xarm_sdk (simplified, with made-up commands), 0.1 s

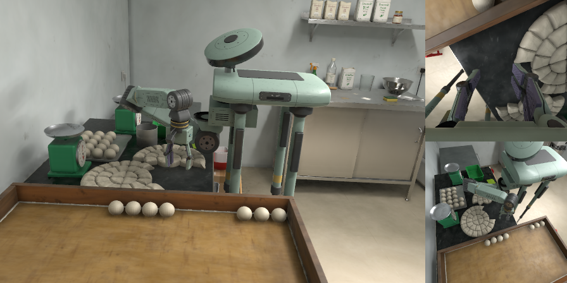R 326 291 144, 0 -6 -100, 94 -35 2, 64. Base. Camera 216 1521 717, -1 -93 -36, -100 -1 6
arm.set_servo_cartesian([325.6, 290.6, 143.8, 178.9, 3.0, 69.5])
arm.set_gripper_position(452)
base.move(0.0, 0.0, 0.0)

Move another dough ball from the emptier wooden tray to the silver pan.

arm.set_servo_cartesian([281.7, 318.4, 142.7, 179.5, 4.3, 83.0])
